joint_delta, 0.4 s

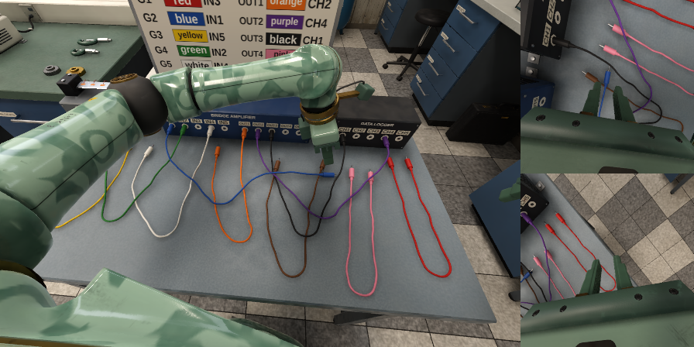R joints 121 69 -111 125 106 -94 99, 464 -319 153, 33 -8 -94, -23 -97 0, 23. L joints 83 18 -76 88 105 -94 23, 526 -9 84, 9 -32 -94, -96 -29 1, 23. Torso joints 306. Base. Head 19 53. Camera 149 25 473, 57 20 -80, 33 -94 0

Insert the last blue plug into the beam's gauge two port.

R500500500500500499501500 L481441457429465495519500 B500500500
